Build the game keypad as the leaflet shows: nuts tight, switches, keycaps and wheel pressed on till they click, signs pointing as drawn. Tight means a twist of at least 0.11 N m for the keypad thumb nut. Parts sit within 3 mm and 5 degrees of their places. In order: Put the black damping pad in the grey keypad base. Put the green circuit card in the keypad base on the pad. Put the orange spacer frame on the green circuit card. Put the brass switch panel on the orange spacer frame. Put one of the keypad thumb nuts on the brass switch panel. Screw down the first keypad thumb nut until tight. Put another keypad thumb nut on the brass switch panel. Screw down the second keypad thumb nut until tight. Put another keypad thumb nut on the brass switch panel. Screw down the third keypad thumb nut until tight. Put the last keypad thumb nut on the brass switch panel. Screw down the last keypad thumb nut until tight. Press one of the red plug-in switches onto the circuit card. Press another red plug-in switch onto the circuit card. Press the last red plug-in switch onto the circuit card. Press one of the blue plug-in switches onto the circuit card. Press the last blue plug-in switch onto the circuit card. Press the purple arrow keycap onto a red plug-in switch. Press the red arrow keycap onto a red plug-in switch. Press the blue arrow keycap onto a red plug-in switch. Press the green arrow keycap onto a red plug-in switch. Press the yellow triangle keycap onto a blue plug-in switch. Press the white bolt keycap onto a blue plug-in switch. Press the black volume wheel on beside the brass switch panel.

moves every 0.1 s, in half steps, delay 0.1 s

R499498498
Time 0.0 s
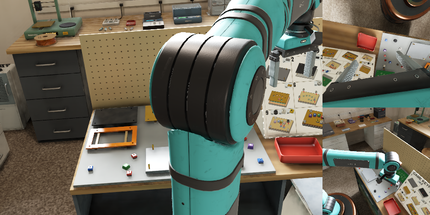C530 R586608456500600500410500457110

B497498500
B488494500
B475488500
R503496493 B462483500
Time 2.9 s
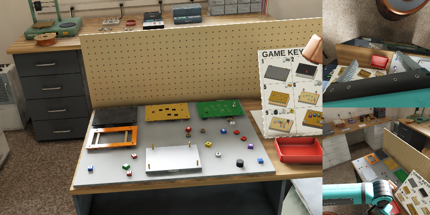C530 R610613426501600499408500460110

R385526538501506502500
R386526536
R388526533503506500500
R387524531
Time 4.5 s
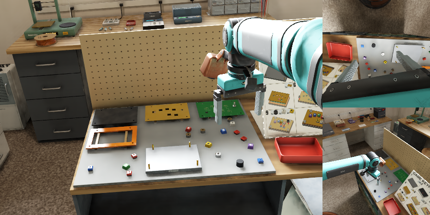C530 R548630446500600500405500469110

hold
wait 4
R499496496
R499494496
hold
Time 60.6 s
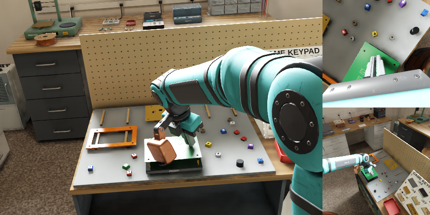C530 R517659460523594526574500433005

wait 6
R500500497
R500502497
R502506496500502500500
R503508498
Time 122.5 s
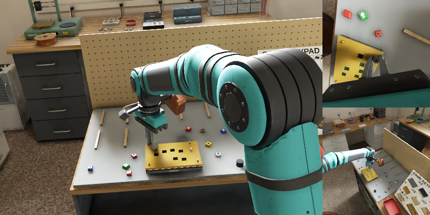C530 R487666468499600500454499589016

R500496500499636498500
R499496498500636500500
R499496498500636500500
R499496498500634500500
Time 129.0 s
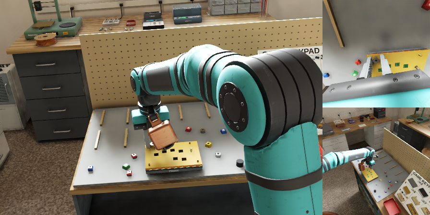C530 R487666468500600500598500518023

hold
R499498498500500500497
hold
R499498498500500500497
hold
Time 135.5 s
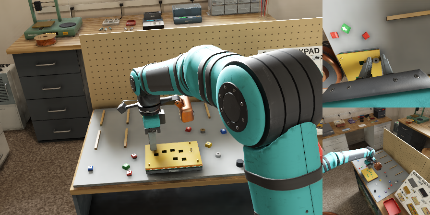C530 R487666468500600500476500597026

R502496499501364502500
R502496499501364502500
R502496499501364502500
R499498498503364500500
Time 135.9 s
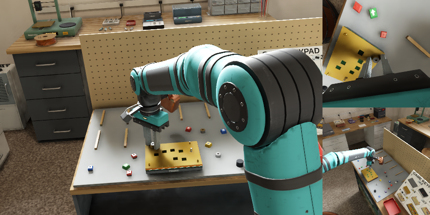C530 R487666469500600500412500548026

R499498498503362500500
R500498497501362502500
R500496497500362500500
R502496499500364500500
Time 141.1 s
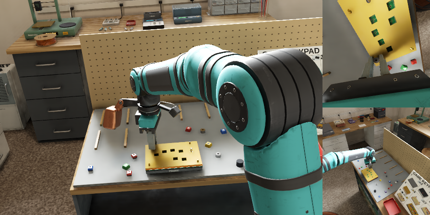C530 R486666469500600500465500406017

R499498498500638500500
R499498498500638500500
R499498498500638500500
R500496500500638500500
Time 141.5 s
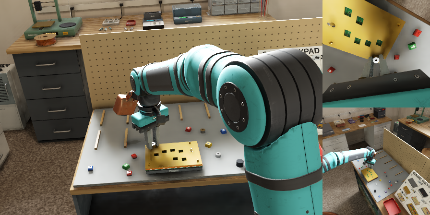C530 R487666469500600500412500453017

R500496500500638500500
R499498498500638500500
R499498498500638500500
R499498498500638500500
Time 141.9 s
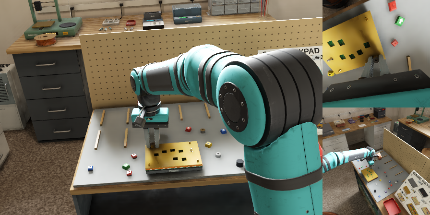C530 R487666469500600500403500525017

R499498498500638500500
R499498498500638500500
R499498498500638500500
R499498498500638500500
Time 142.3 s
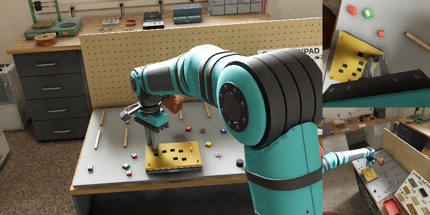C530 R487666469499600500437500578017

R499498498500638500500
R497498500500638500500
R499498498500636500500
R499498498498636501500
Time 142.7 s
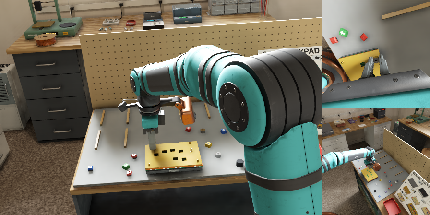C530 R487666468500600501515499599017

R499498498498634501497
R499498498498618501500
R499498498498596501500
R499496498500564500500
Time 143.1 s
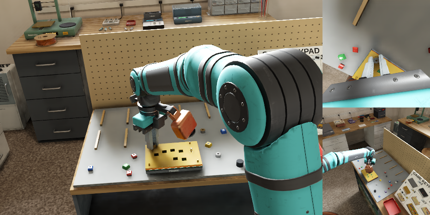C530 R487666468500600501572500570016

hold
hold
hold
hold
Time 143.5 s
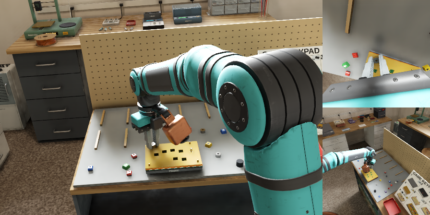C530 R487666468500600501582500558016

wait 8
R498496497498500501510
hold
hold
R502498499500498500500
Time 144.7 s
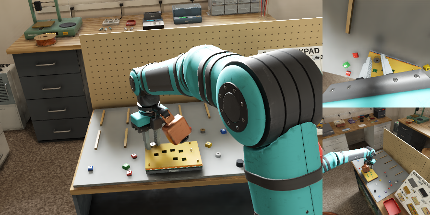C530 R486666468500600500582500557026

R502498499500492500500
R502498499500472500500
R502498499500446500500
R502498499500414500500
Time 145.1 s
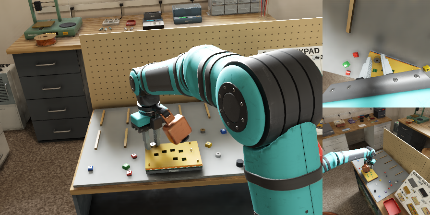C530 R487666468500600500578500563026

R502498499500388500500
R502498499503372500500
R500498497503366500500
R500498497503364500500
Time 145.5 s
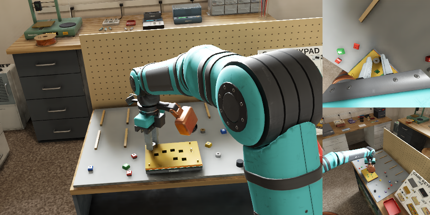C530 R487666468500600500531500595026

R500498497502364499500
R502498499500364500500
R503496500500362500500
R503496500500362500500
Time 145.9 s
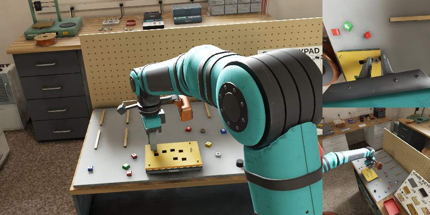C530 R487666468500600500469500595026

R502496499503362500500
R500496497503364500500
R500496497501364502500
R500496497500364500500
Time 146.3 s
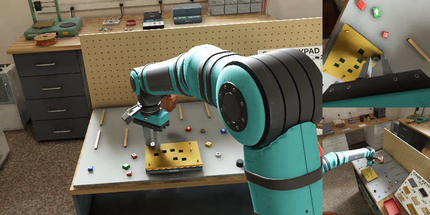C530 R487666469500600500409500542026

R500498500500364500500
R502498499501362502500
R503498500501362502500
R503496500501362502500
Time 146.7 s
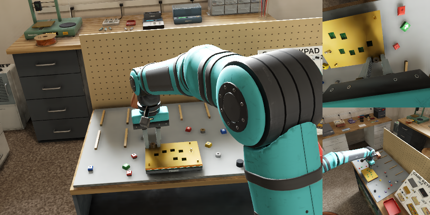C530 R487666469500600500404500470026

R503496500500364500500
R500496500500364500500
R502498499500364500500
R499498498500362500500
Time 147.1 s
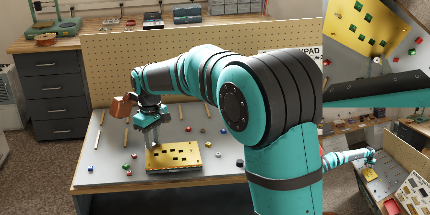C530 R487666469500600500449500414026

R500498497500362500500
R499498498500362500500
R499498498500364500500
R500498500500364500500
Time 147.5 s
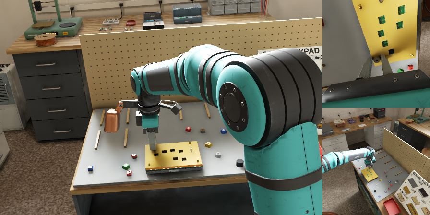C530 R487666469500600500519500402026

R500498497500364500500
R500498497500364500500
R500498497500364500500
R500496497500362500500
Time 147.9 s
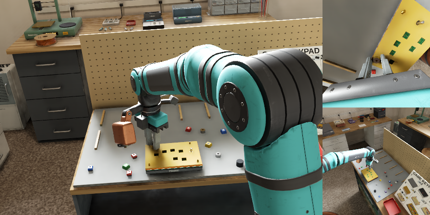C530 R487666468500600500580501439026

R500496497500370500497
R500496497500388500500
R502496499502416499497
R502498499502450499500
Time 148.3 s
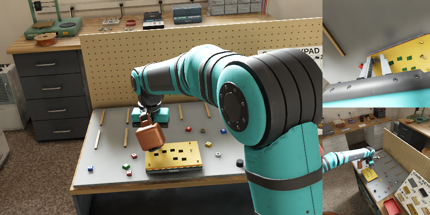C530 R487666468499600500600501502022

hold
hold
R499498498500498500500
hold
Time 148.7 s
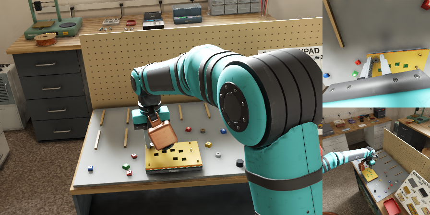C530 R487666468500600500598500518022

hold
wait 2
R502496499500500500497
hold
R502496499500500500497
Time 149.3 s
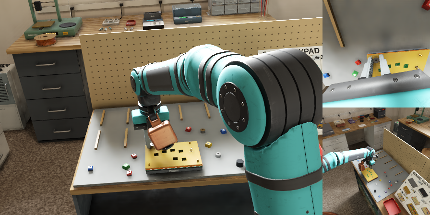C530 R487666468500600500598500518019

hold
R502498499500500500497
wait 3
R500498497500508500500
R500498497500526500500
R500498497500554500500
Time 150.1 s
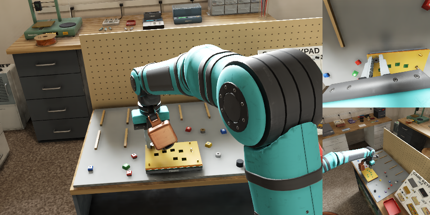C530 R487666468499600500599501516017

R500498497500586500500
R500498497500612500500
R500498497500628500500
R499498498500634500500
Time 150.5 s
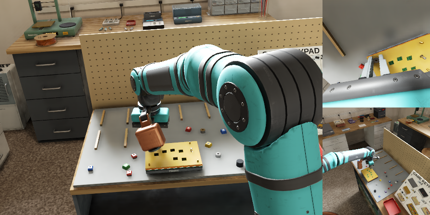C530 R487666468500600500596500473017

R500498500498636501500
R500498500498636501500
R500498500498636501500
R500498500500638500500
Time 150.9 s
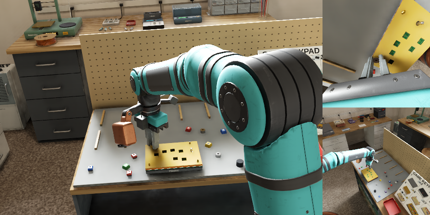C530 R487666468500600500562500421017

R499498498500638500500
R499498498501638502500
R499498498501636502500
R499496498503636500500
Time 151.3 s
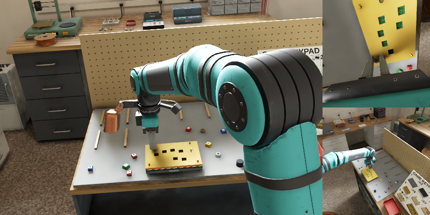C530 R487666469500600499484499401017

R499496498500636500500
R500498497500638500500
R500498497500638500500
R500498497500638500500
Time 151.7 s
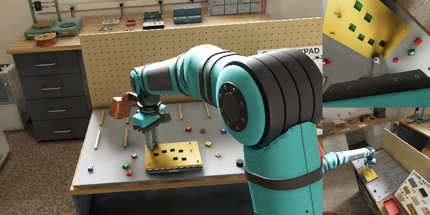C530 R487666469499600499422499437017

R500498497500636500500
R500498497500636500500
R500498497500636500500
R500498497499638498500
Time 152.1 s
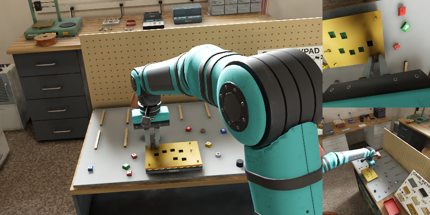C530 R487666469499600500400499496017

R500498497499638498500
R499498498499638498500
R499498498500638500500
R502498499500638500500
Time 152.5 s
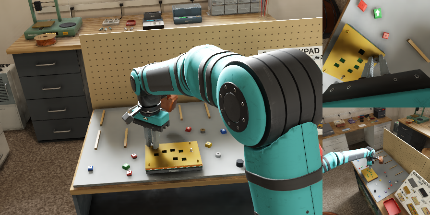C530 R487666469499600500423500564017

R502498499500638500500
R502498499500636500500
R502498499499636498500
R500498497499636498500
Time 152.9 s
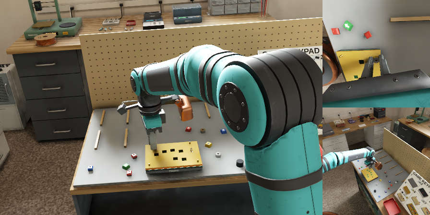C530 R487666468499600501494499600017

R500498497498638501500
R500498497498630501500
R500496497498612501500
R499496498498584501500
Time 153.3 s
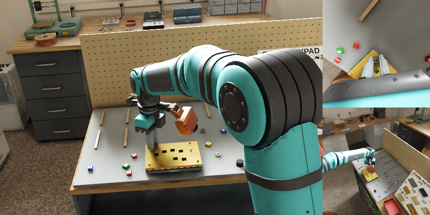C530 R487666468500600500561500579017

R499496498500552500500
hold
hold
hold
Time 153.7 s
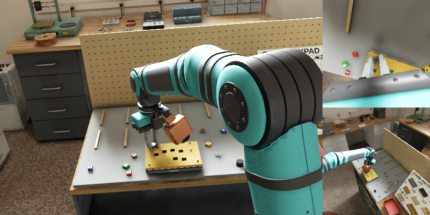C530 R487666468500600500581500558017

hold
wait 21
R500496497500500500509
hold
hold
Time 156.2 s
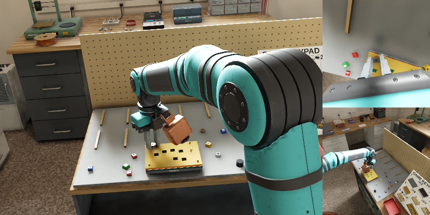C530 R487666468500600501582500558026

hold
R500498500500498500500
R500498500500484500500
R500498500500464500500
R500498500500436500500
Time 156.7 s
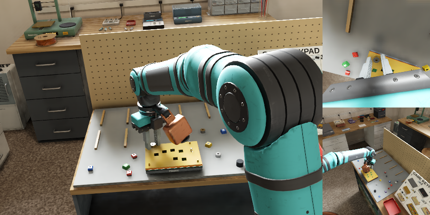C530 R487666468500600500578500563026

R500498497500412500500
R500496497500394500500
R500496497500386500500
R500496500500384500500
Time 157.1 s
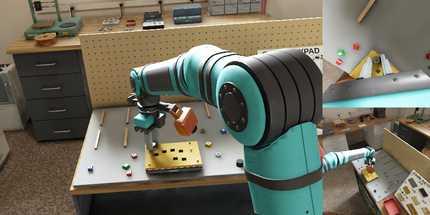C530 R487666468500600500538500592026

R500498500500384500500
R500498500502382499500
R500498497503384500497
R500496497503398500500
